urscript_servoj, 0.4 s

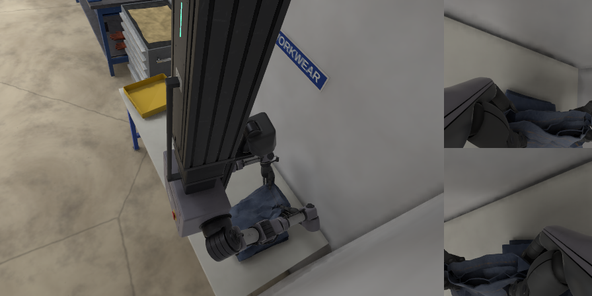R joints 43 -6 43 37 -88 40, 568 -36 966, -52 79 -32, 57 4 -82, 2, tips 10 34 125, 21 49 125, 5 52 126, -11 49 122, -29 50 110. L joints 28 1 67 45 -88 53, 553 93 965, -31 -91 -27, -57 -5 82, 2, tips 10 -35 125, 21 -51 126, 5 -53 126, -11 -50 123, -29 -50 109. Torso joints 607. Base. Camera -206 -430 2415, 32 49 -81, 93 -34 16
servoj([0.7517, -0.1134, 0.7465, 0.6376, -1.5390, 0.7034]) # right
rq_move(251) # right
set_thumb([0.010, 0.034, 0.125]) # right
set_index([0.021, 0.049, 0.125]) # right
set_middle([0.005, 0.052, 0.126]) # right
set_ring([-0.011, 0.049, 0.122]) # right
set_little([-0.029, 0.050, 0.110]) # right
servoj([0.4895, 0.0090, 1.1756, 0.7854, -1.5439, 0.9313]) # left
rq_move(250) # left
set_thumb([0.010, -0.035, 0.125]) # left
set_index([0.021, -0.051, 0.126]) # left
set_middle([0.005, -0.053, 0.126]) # left
set_ring([-0.011, -0.050, 0.123]) # left
set_little([-0.029, -0.050, 0.109]) # left
set_torso([0.607])
set_base([0.000, 0.000, 0.0000])

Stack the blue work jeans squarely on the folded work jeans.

servoj([0.7529, -0.1119, 0.7446, 0.6406, -1.5393, 0.7037]) # right
rq_move(147) # right
set_thumb([0.016, 0.018, 0.124]) # right
set_index([0.023, 0.076, 0.125]) # right
set_middle([0.005, 0.075, 0.125]) # right
set_ring([-0.012, 0.069, 0.122]) # right
set_little([-0.034, 0.072, 0.109]) # right
servoj([0.4899, 0.0101, 1.1749, 0.7871, -1.5447, 0.9315]) # left
rq_move(148) # left
set_thumb([0.016, -0.018, 0.124]) # left
set_index([0.023, -0.076, 0.125]) # left
set_middle([0.005, -0.074, 0.125]) # left
set_ring([-0.013, -0.071, 0.122]) # left
set_little([-0.033, -0.073, 0.109]) # left
